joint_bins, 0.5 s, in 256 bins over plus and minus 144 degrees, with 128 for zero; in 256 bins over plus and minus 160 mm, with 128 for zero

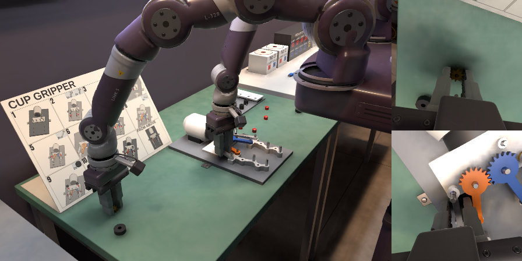R joints -47 57 30 73 0 20 64, 348 123 41, 0 0 -100, -29 -96 -1, 22. L joints 36 71 22 57 0 31 -30, 444 469 17, -1 -1 -100, 10 -99 1, 21. Torso joints 924. Base. Camera -127 858 571, 54 -69 -47, -79 -61 -2

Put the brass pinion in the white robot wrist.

129 120 129 134 128 128 126 59 126 120 131 136 128 125 130 0 128 128 128 128
